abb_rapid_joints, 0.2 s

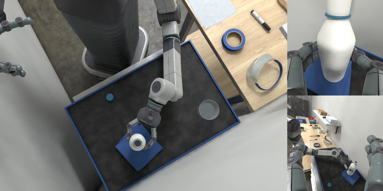R joints 54 8 -13 112 108 -86 55, 423 32 544, -30 95 -10, 91 31 28, 126, tips 0 -75 146, 12 74 147, -12 74 147. L joints -4 14 19 103 -121 36 -133, 599 371 137, 96 -16 -23, -16 -99 2, 55, tips 0 37 145, 12 -34 146, -12 -36 146. Torso joints 415. Camera 537 373 1112, -13 -3 -99, -27 96 0
T_ROB_R: MoveAbsJ [54.2,8.4,-12.6,112.2,108.1,-85.9,54.7], vmax, fine, tool0;
T_ROB_R: g_MoveTo 126.1;
T_ROB_R: Set_thumb [0.0,-74.9,145.6];
T_ROB_R: Set_index [11.5,73.6,146.7];
T_ROB_R: Set_middle [-11.5,73.6,146.7];
T_ROB_L: MoveAbsJ [-4.5,14.2,19.2,103.3,-120.7,35.8,-132.7], vmax, fine, tool0;
T_ROB_L: g_MoveTo 54.9;
T_ROB_L: Set_thumb [0.0,36.9,144.8];
T_ROB_L: Set_index [11.5,-34.4,146.4];
T_ROB_L: Set_middle [-11.5,-36.0,146.3];
Set_torso [414.8];

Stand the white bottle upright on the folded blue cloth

T_ROB_R: MoveAbsJ [54.1,8.4,-12.6,112.4,108.1,-85.9,54.8], vmax, fine, tool0;
T_ROB_L: MoveAbsJ [-2.3,14.7,15.7,99.1,-119.6,33.7,-136.7], vmax, fine, tool0;
T_ROB_L: g_MoveTo 40.2;
T_ROB_L: Set_thumb [0.0,9.6,137.9];
T_ROB_L: Set_index [11.5,-11.4,141.3];
T_ROB_L: Set_middle [-11.5,-13.2,141.3];
